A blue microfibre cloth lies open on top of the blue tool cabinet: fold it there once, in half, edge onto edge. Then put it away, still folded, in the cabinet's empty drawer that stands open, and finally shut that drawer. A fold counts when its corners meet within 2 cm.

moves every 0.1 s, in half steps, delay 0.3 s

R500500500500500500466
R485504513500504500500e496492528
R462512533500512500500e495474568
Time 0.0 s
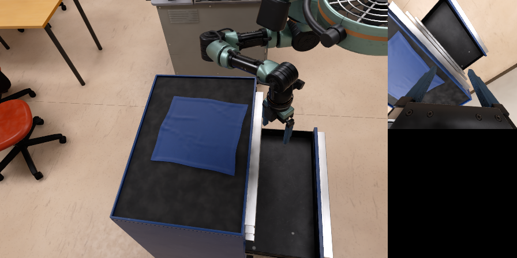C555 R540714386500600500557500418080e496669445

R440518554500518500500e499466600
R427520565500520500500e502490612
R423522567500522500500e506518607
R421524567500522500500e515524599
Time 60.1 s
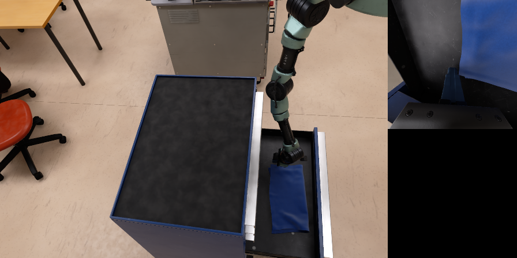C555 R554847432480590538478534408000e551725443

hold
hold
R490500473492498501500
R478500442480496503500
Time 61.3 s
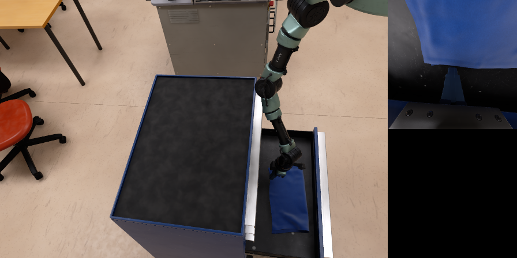C555 R545843405475597507481502402000e543722444

R500524498
R500518502
R500510500
hold
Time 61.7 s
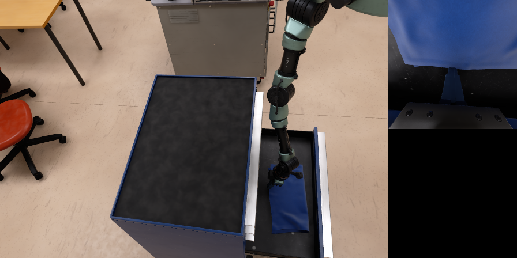C555 R543849398475597505482501402000e552722433

hold
R496502494496500500500
R495502488494500500500
R493502485494498500500
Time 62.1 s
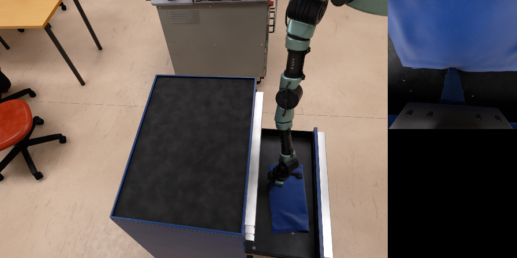C555 R543851398474597505482500402000e559722429

R493502485494498500500
R495502492494500500500
R498502498
hold
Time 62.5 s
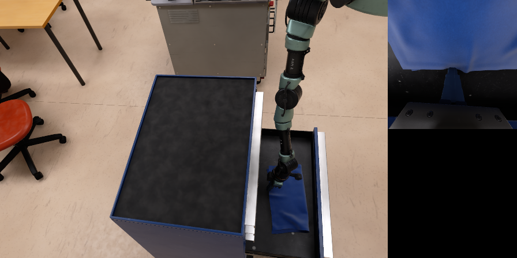C555 R542851396475597502483497402000e558722429

hold
R502490500
R502480500
R502472500e452498533
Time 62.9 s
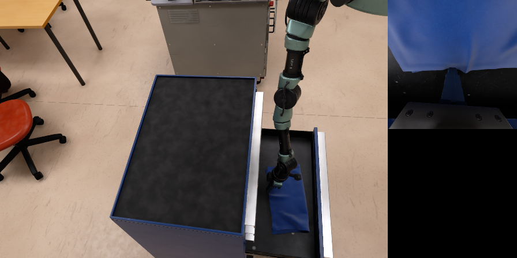C555 R541851395475597500483495402000e557722430

R504468498e454494529
R504472500
hold
hold
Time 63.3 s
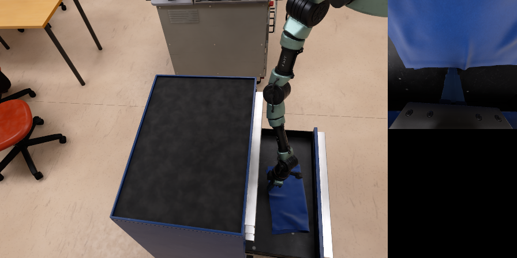C555 R542846395475597499483495402000e549722435

hold
hold
R498500524504490504540
R497502546507480511540
R496504556507478513540
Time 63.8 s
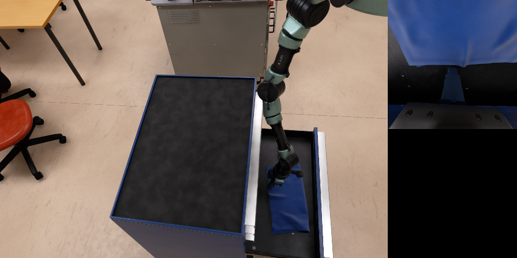C555 R542843395475597500483495402000e545721439

R498506556507478511540
R499514546506486506540
R502520532502496502540
R503514518500500500540
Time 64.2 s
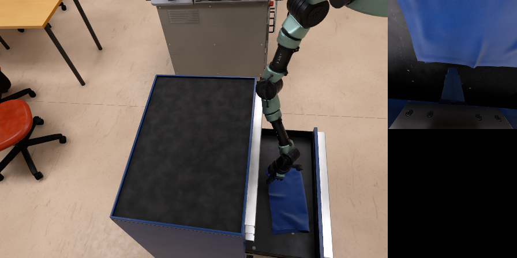C555 R542844403469595500495498400000e543722443

R502504506500500500534
hold
hold
hold
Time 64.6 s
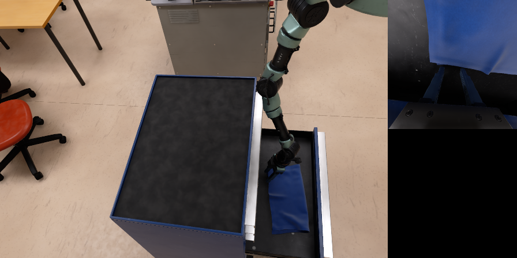C555 R542847411466594500501500400047e544723446

hold
hold
R498508498
R498516498
R500514500
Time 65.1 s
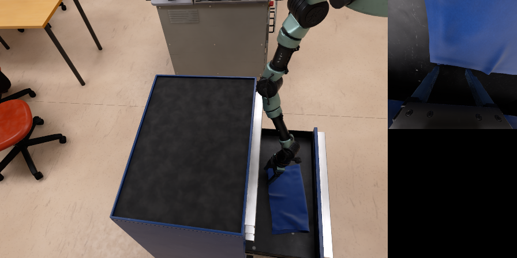C555 R542847411466594500501500400066e544723446

R500510500
R500510500
R502508500
R500504500
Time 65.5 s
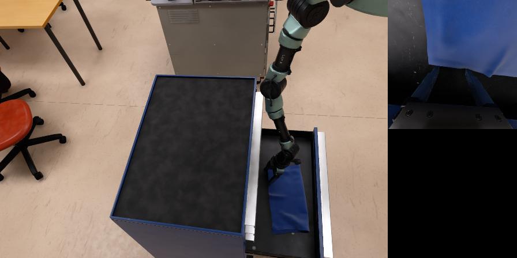C555 R542849411466594500501500400066e547724444

hold
hold
R500500500
hold
hold
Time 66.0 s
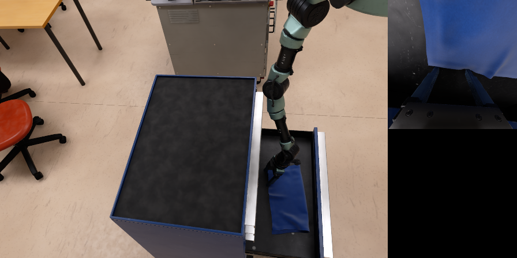C555 R542850411466594500501500400066e549724444

hold
R500500500
hold
hold
hold
R500500500
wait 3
R500500500500500500513
hold
hold
